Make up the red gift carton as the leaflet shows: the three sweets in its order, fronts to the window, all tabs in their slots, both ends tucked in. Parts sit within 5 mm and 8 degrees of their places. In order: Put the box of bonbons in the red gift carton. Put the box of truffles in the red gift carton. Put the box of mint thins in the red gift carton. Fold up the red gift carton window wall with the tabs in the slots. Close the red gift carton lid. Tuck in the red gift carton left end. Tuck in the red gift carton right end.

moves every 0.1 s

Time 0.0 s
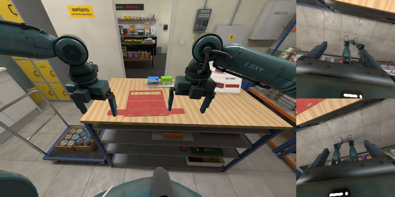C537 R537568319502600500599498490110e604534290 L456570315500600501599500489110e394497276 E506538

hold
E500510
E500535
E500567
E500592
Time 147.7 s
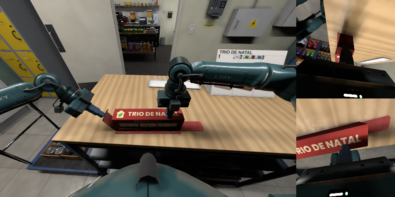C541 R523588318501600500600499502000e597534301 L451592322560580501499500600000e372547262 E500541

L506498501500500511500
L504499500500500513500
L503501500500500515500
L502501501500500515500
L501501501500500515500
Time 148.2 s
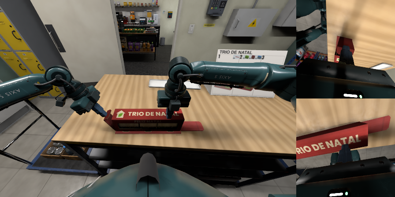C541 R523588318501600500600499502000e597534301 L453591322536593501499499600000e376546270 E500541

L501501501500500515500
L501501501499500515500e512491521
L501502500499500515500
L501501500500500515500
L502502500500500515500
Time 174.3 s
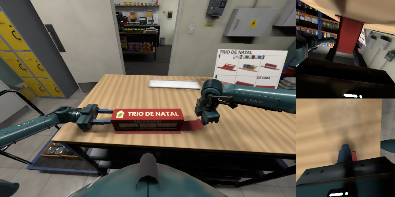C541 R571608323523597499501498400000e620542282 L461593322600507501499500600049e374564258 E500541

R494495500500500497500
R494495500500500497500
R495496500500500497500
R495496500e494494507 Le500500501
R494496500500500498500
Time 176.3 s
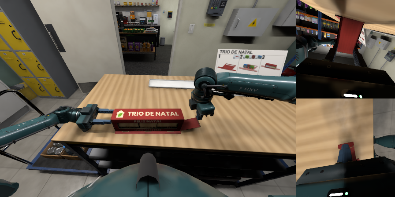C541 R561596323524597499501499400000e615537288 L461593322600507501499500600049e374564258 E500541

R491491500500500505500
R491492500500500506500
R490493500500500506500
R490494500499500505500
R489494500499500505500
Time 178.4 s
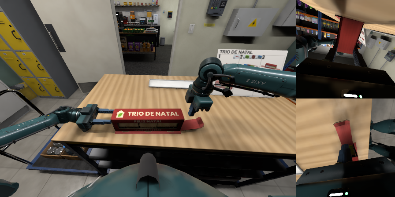C541 R551590323500600498502498400000e616537287 L461593322600507501499500600049e374564258 E500541

R523504500500500512500
R525505500500500514500
R524505501500500514500
R522506500500500514500
R520507500500500514500
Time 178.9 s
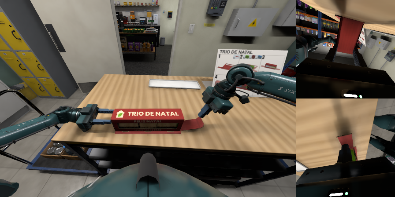C541 R563593323474597498502499400000e628542270 L461593322600507501499500600049e374564258 E500541

R520508499500500515500
R520509500500500515500
R517511500500500514500
R513513500500500514500
R509516500500500513500
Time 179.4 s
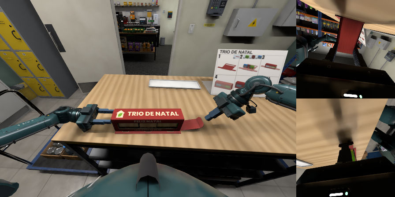C541 R572599323450587498502499400000e633544257 L461593322600507501499500600049e374564258 E500541

R505518500500500513500
R502520500500500513500
R500521500499500512500
R497518500499500508500
R492513500500500504500
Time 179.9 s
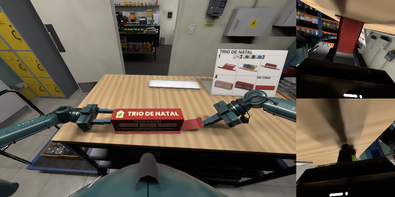C541 R572609323434575497503499400000e633548255 L461593322600507501499500600049e374564258 E500541

R488507500
R487503500
R489501500
R491499500
R492495500
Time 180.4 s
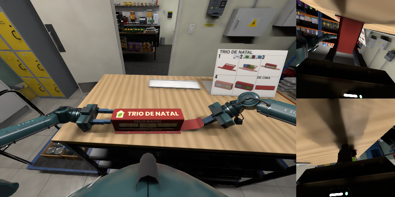C541 R566610323434575497503499400000e632549257 L461593322600507501499500600049e374564258 E500541

R492491500
R492486500
R492483500
R492483500
R491484500e500494502
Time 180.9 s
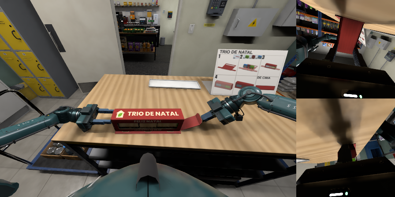C541 R562602323434575498503499400000e632548257 L461593322600507501499500600049e374564258 E500541

R489484500500500501500
R487485500
R486487500
R484489500
R483491500
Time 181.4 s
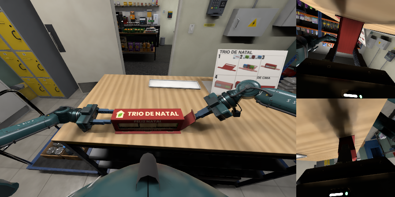C541 R555595323433575497503499400000e632546260 L461593322600507501499500600049e374564258 E500541

R482491500
R483492500
R484494500
R486497500
R488498500
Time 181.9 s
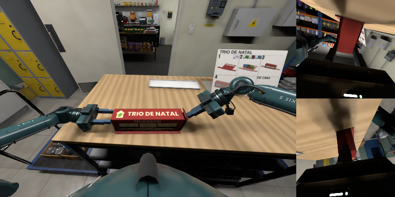C541 R547592323433575497503499400000e630546264 L462593322600507501499500600049e374564258 E500541

R492499500
hold
R498500500
hold
R501500500500500499500
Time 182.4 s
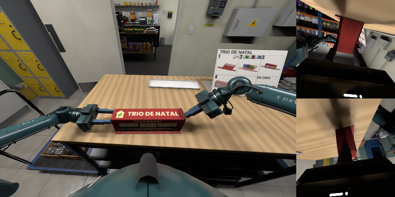C541 R544592323433575497503499400000e629546266 L461593322600507501499500600049e374564258 E500541

R503500500
R506500500500500498500
R509500500500500497500
R510499501500500497500
R509499501500500497500
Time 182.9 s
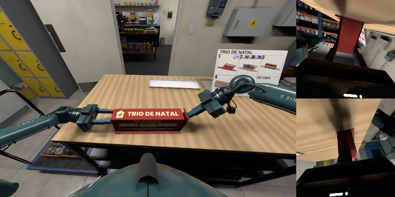C541 R548592323437577497503499400000e630546265 L461593322600507501499500600049e374564258 E500541

R508500500500500497500
R507500500500500497500
R504498500500500497500
R502496500500500497500
R501496500500500498500
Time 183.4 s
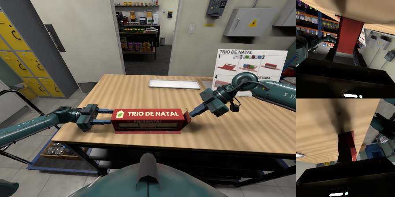C541 R551591323441581498502499400000e630545264 L461593322600507501499500600049e374564258 E500541

R500497500
R500499500500500499500
hold
hold
R499500500500500498500
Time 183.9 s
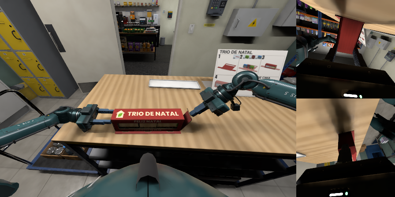C541 R551590323442581498502499400000e630544265 L461593322600507501499500600049e374564258 E500541

R499500500500500496500
R498500500500500492500e497493509
R497500500500500489500
R497500500500500487500
R498500500500500486500
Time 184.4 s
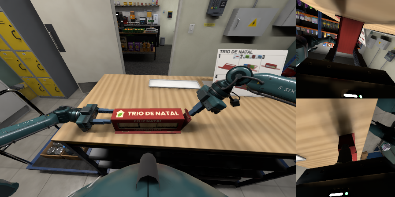C541 R550589323457590498502499400000e628541270 L462592322600507501499500600049e374564258 E500541

R499500500500500486500
R500501500500500486500
R500501500500500486500
R499501500500500486500
R499501500500500487500
